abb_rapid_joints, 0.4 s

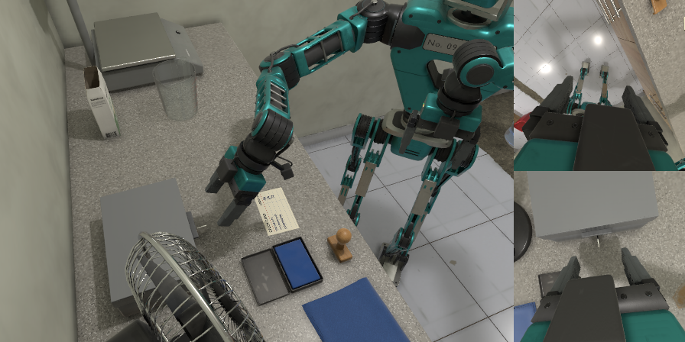R joints 77 34 -59 62 -141 92 -118, 654 -370 1014, 36 -39 -85, -70 -71 3, 79. L joints 114 14 -95 92 -67 90 -103, 410 -3 1095, 0 0 -100, 0 -100 0, 94. Torso joints 205. Camera 1036 -115 1626, -61 -27 -75, -41 91 1
T_ROB_R: MoveAbsJ [76.8,33.7,-59.3,61.8,-141.3,92.1,-118.0], vmax, fine, tool0;
T_ROB_R: g_MoveTo 78.9;
T_ROB_L: MoveAbsJ [114.1,13.8,-95.1,91.6,-66.6,90.2,-103.2], vmax, fine, tool0;
T_ROB_L: g_MoveTo 94.0;
Set_torso [205.4];

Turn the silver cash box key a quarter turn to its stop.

T_ROB_R: MoveAbsJ [79.2,34.3,-59.0,67.0,-139.8,98.3,-116.2], vmax, fine, tool0;
T_ROB_R: g_MoveTo 94.0;
T_ROB_L: MoveAbsJ [114.1,13.8,-95.1,91.5,-66.6,90.3,-103.2], vmax, fine, tool0;
